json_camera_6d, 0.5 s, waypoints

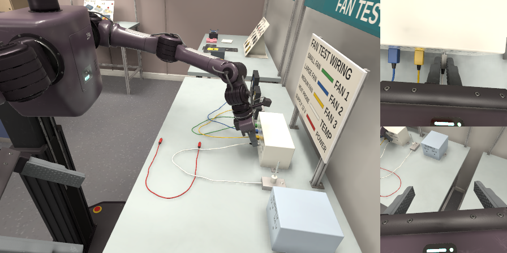R -145 102 288, 76 38 53, 35 45 -82, 110. L 245 58 893, 41 80 44, -16 53 -83, 11. Base. Camera 587, 2 -84 -55
{"right": {"position": [-0.145, 0.102, 0.288], "rotation": [0.550, -0.808, -0.210, 0.350, 0.451, -0.821], "gripper": 0.110}, "left": {"position": [0.245, 0.058, 0.893], "rotation": [0.897, -0.272, -0.348, -0.160, 0.535, -0.830], "gripper": 0.011}, "base": [0.000, 0.000, 0.000]}

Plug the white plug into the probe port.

{"right": {"position": [-0.144, 0.103, 0.288], "rotation": [0.551, -0.808, -0.209, 0.350, 0.451, -0.821], "gripper": 0.110}, "left": {"position": [0.257, 0.059, 0.891], "rotation": [0.892, -0.288, -0.349, -0.152, 0.537, -0.830], "gripper": 0.000}, "base": [0.000, 0.000, 0.000]}
